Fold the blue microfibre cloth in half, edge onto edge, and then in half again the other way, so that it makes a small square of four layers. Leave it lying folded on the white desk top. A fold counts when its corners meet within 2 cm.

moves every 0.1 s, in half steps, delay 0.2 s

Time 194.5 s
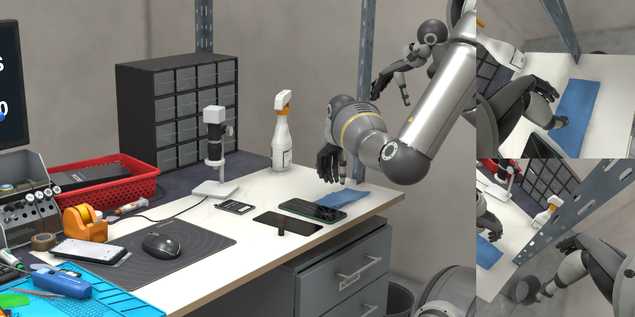C517 R599587670500600500426500568081t513490603i518589604m503590605r489590602l476588586e667603656 L563632643509597478520477405038t512485605i518435605m503435606r490435602l477433592e581593555

L504500495509536499500t500501500i500499500m500499500r500499500l500499500
L504502495509536499500t500505500i500496500m500496500r500496500l500497500
L505502497509534499500t500501500i500499500m500499500r500499500l500499500
L504502495509534499500t500505500i500496500m500496500r500496500l500498500
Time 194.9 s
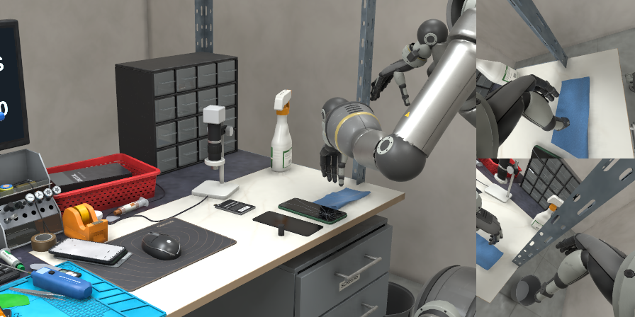C517 R599587670500600500426500568081t513490603i518589604m503590605r489590602l476588586e667603656 L564632642504598483493483402044t513488605i518432606m503432606r490432602l477430592e578589552

L504500495509534499500t500501500i500499500m500499500r500499500
L505502494509534499500t500505500i500496500m500496500r500496500l500496500
L504502495509536499500t500502500i500499500m500499500r500499500l500498500
L504502495509536499500t500505500i500496500m500496500r500495500l500498500
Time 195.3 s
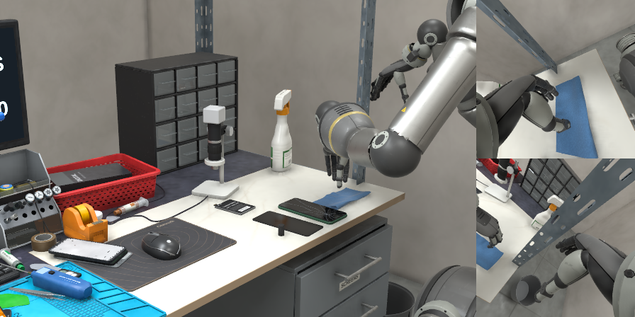C517 R599587670500600500426500568081t513490603i518589604m503590605r489590602l476588586e667603656 L565633641501599489468490406050t512492605i518429606m503429606r490429602l477427592e575587550

L504502495509534499500t500502500i500498500m500498500r500498500l500499500
L504502495509532499500t500505500i500495500m500495500r500495500l500496499
L504500495507530500500t500502500i500498500m500498500r500498500l500498499
L502500496504524499500t500505500i500495500m500495500r500495500l500496498
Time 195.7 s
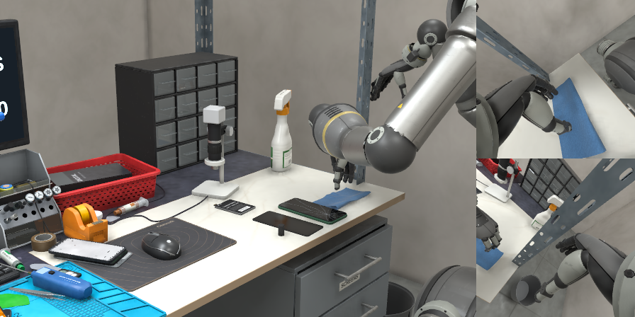C517 R599587670500600500426500568081t513490603i518589604m503590605r489590602l476588586e667603656 L566633640500600496444497417057t512496605i518426606m503426606r490425602l477424591e572585550

L500502497503518498500t500507500i500493500m500493500r500493500l500494497
Lt500508500i500492500m500492500r500492500l500494498
Ll499494498
Ll499495498
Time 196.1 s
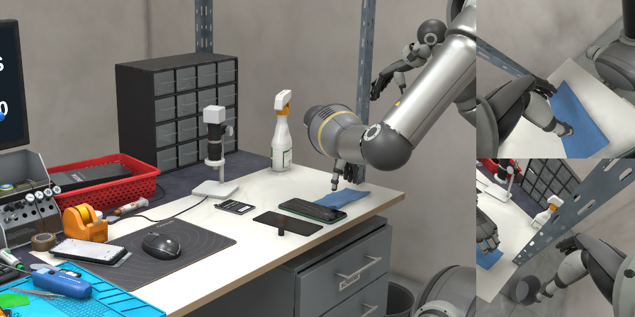C517 R599587670500600500426500568081t513490603i518589604m503590605r489590602l476588586e667603656 L566633640500600500431500428071t512502605i518419606m503419606r490419602l478422590e571584551

hold
L500502500
L502518503500498500500
L505534507500496500500
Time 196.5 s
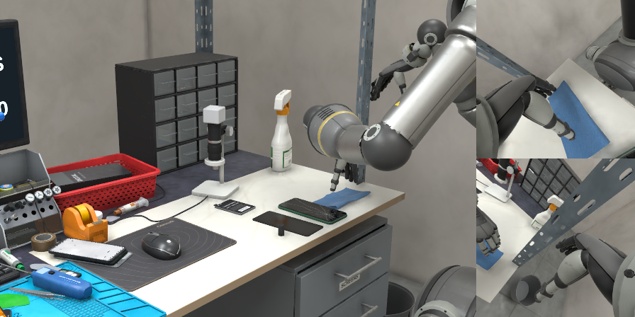C517 R599587670500600500426500568081t513490603i518589604m503590605r489590602l476588586e667603656 L566633640500600500431500428078t512506605i518415606m503416606r490415602l477416588e571584551

L503538505
L501534502500498500500
L502520499500492500500
L504506499501484502500
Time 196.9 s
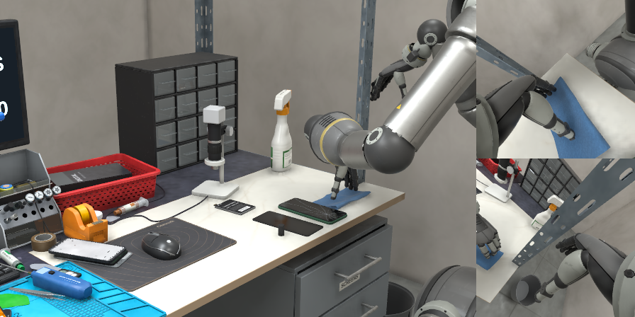C517 R599587670500600500426500568081t513490603i518589604m503590605r489590602l476588586e667603656 L567640641500600500432500427078t512506605i518415606m503416606r490415602l477416588e573586553

L503502498501474502500
L503502498500468500500
L503502498498466501500
L506502498498464501500
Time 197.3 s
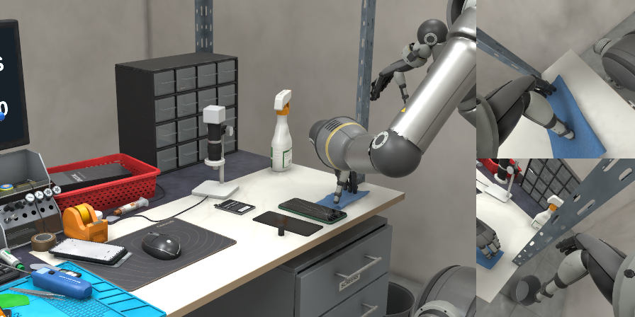C517 R599587670500600500426500568081t513490603i518589604m503590605r489590602l476588586e667603656 L567642641500600501444501417078t512506605i518415606m503415605r490415602l477416588e575587550

L506502498500464500500
L503502498500464500500
L503502498500464500500
L505502497498462501500
